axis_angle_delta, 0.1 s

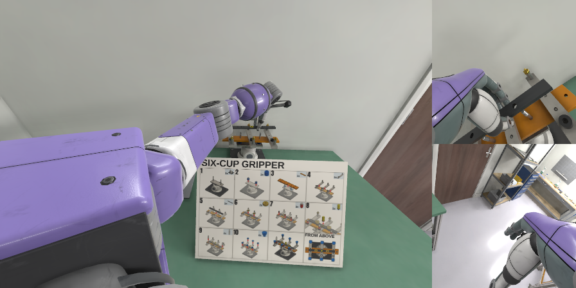R 381 -438 475, 0 0 -100, 98 -18 0, 96, tips 15 -12 123, 21 106 124, 4 106 125, -13 107 122. L 627 589 203, -2 7 -100, -50 -87 -5, 16, tips 16 -30 124, 24 -61 125, 7 -61 126, -10 -42 56. Base. Head 63 32. Camera 127 80 516, 39 76 -52, 89 -45 0

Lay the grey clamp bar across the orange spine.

right position: 0.0 0.0 0.0; thumb: 0.0 0.0 0.0
left position: 0.0 0.0 -1.1; rotation: 0.66 -0.75 -0.03 0.3; gripper: 0.1; thumb: 0.4 -3.2 -1.5; index: -0.3 1.7 -0.7; middle: -0.1 1.7 -0.8; ring: 0.0 0.1 0.0
base: 0.0 0.0 0.0
head: -0.1 0.0
